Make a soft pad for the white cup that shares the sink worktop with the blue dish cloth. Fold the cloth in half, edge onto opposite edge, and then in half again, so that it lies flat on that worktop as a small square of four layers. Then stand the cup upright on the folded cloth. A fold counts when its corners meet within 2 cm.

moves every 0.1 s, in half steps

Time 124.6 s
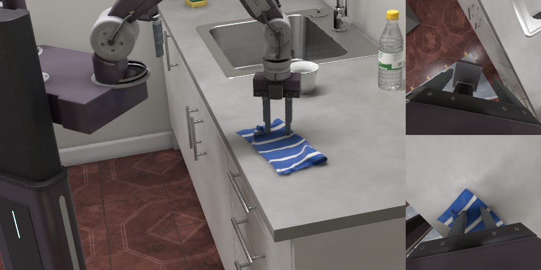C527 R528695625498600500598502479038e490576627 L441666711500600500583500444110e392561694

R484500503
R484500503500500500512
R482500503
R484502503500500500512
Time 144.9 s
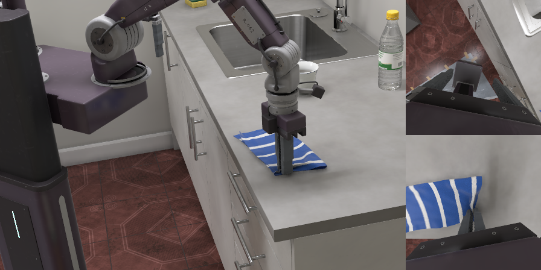C527 R528695578500600500542500409007e487583600 L440666711500600500583500444110e392561694

hold
hold
R503488503
R508476507
R515460511
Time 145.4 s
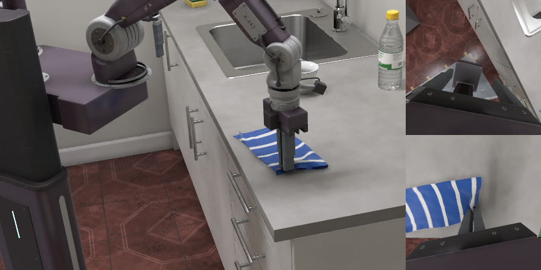C527 R528693578500600500542500409006e487582601 L441666711500600500583500444110e392561694

R520450515
R518452514
R513464511
R506482506
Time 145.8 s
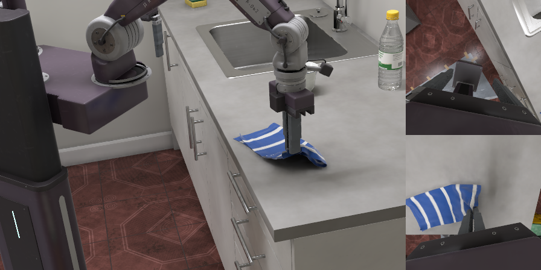C527 R533683581500600500542500409006e486579604 L440666711500600500583500444110e392561694

hold
hold
hold
hold
R491504495
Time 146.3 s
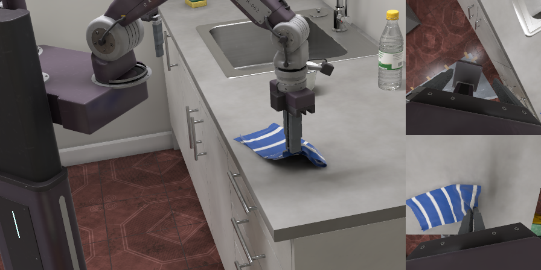C527 R533683581500600500542500409006e486578604 L440666711500600500583500444110e392561694

R485512487
R478522478
R473530472501500498500
R476532475497500497500
